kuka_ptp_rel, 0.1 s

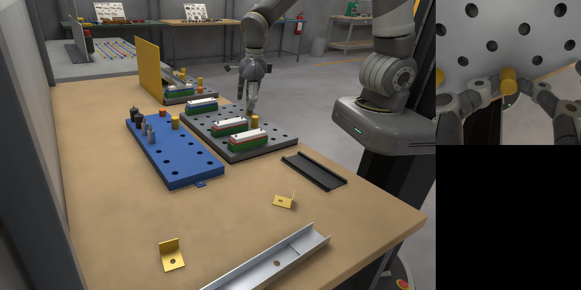R joints -7 12 -34 126 -6 52 51, 431 -177 927, -1 -3 -100, -12 -99 3, 18, tips 0 -22 175, 30 94 176, 0 20 177, -30 105 172. Torso joints 700. Base. Camera 677 758 1282, -12 -87 -48, -99 12 3

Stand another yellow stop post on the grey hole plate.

GRIP(3.8)
SET_thumb({thumb_x 0.0, thumb_y -7.1, thumb_z 2.7})
SET_middle({middle_x 0.0, middle_y 10.7, middle_z 5.4})
SET_ring({ring_x 0.0, ring_y -1.9, ring_z 1.4})
